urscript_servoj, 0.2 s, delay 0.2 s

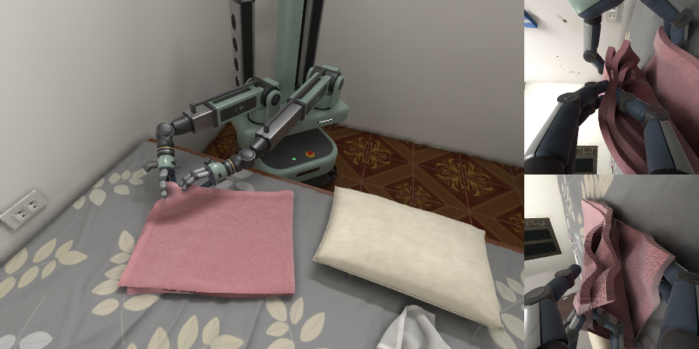R joints 71 92 72 57 -63 109, 423 -683 60, 86 -20 -47, -46 11 -88, 91, tips 0 -52 146, 12 56 146, -12 56 146. L joints -58 86 230 96 -20 -97, 446 -618 101, 21 -98 -3, 0 3 -100, 2, tips 0 9 145, 12 -9 148, -12 -12 146. Torso joints 83. Camera 1068 -612 775, -63 28 -73, 39 92 1
servoj([1.2311, 1.6087, 0.072, 0.9898, -1.0985, 1.8998]) # right
rq_move(72) # right
set_thumb([0.000, -0.052, 0.146]) # right
set_index([0.012, 0.056, 0.146]) # right
set_middle([-0.012, 0.056, 0.146]) # right
servoj([-1.0089, 1.4985, 0.230, 1.6691, -0.3544, -1.6904]) # left
rq_move(250) # left
set_thumb([0.000, 0.009, 0.145]) # left
set_index([0.012, -0.009, 0.148]) # left
set_middle([-0.012, -0.012, 0.146]) # left
set_torso([0.083])

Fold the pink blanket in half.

servoj([1.2300, 1.6042, 0.072, 0.9962, -1.0940, 1.8932]) # right
rq_move(76) # right
set_thumb([0.000, -0.051, 0.146]) # right
set_index([0.012, 0.053, 0.146]) # right
set_middle([-0.012, 0.052, 0.147]) # right
servoj([-1.0188, 1.5058, 0.227, 1.5484, -0.3378, -1.5730]) # left
rq_move(255) # left
set_thumb([0.000, -0.020, 0.128]) # left
set_index([0.012, 0.017, 0.134]) # left
set_middle([-0.012, 0.009, 0.136]) # left
